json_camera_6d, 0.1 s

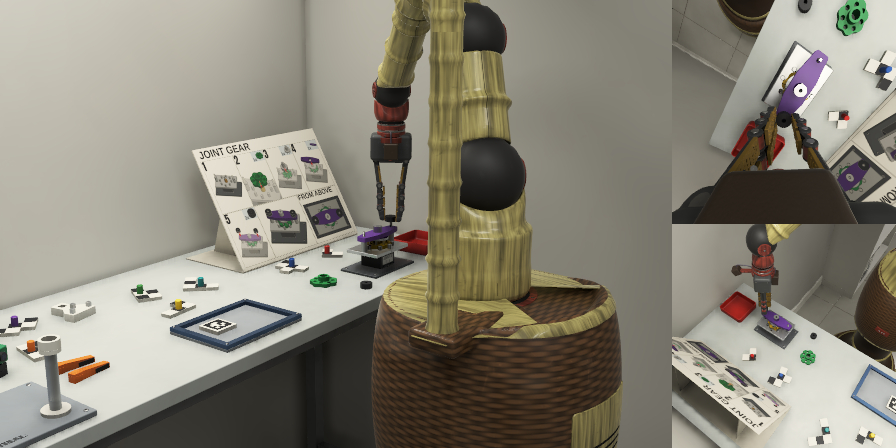R 125 -29 2033, 1 97 25, -100 -1 7, 23. Camera 599, -1 -97 -25
{"arm": {"position": [0.125, -0.029, 2.033], "rotation": [-0.072, 0.253, -0.965, -0.997, -0.011, 0.071], "gripper": 0.023}}

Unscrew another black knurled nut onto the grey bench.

{"arm": {"position": [0.112, -0.048, 2.048], "rotation": [-0.272, 0.242, -0.931, -0.962, -0.060, 0.266], "gripper": 0.014}}
